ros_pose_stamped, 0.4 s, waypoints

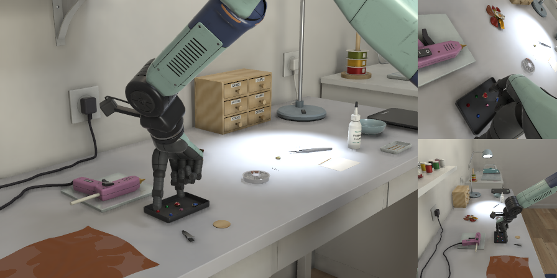R 309 485 36, -17 6 -98, 92 -34 -18, 65, tips 15 -8 124, 16 101 125, 6 44 74, -10 40 67, -21 39 60. Camera -668 405 438, 96 0 -28, 0 -100 -2
pose: {position: {x: 0.3090, y: 0.4849, z: 0.0364}, orientation: {x: -0.817, y: -0.570, z: 0.053, w: 0.073}}
gripper: {position: 0.0650}
thumb: {thumb_x: 0.0152, thumb_y: -0.0076, thumb_z: 0.1240}
index: {index_x: 0.0156, index_y: 0.1013, index_z: 0.1249}
middle: {middle_x: 0.0059, middle_y: 0.0435, middle_z: 0.0741}
ring: {ring_x: -0.0101, ring_y: 0.0396, ring_z: 0.0666}
little: {little_x: -0.0214, little_y: 0.0392, little_z: 0.0599}

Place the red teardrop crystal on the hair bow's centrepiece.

pose: {position: {x: 0.3430, y: 0.4669, z: 0.0184}, orientation: {x: -0.820, y: -0.573, z: 0.004, w: 0.005}}
gripper: {position: 0.0353}
thumb: {thumb_x: 0.0154, thumb_y: 0.0131, thumb_z: 0.1107}
index: {index_x: 0.0156, index_y: 0.0776, index_z: 0.1089}
middle: {middle_x: 0.0059, middle_y: 0.0435, middle_z: 0.0740}
ring: {ring_x: -0.0102, ring_y: 0.0397, ring_z: 0.0670}
little: {little_x: -0.0211, little_y: 0.0389, little_z: 0.0605}
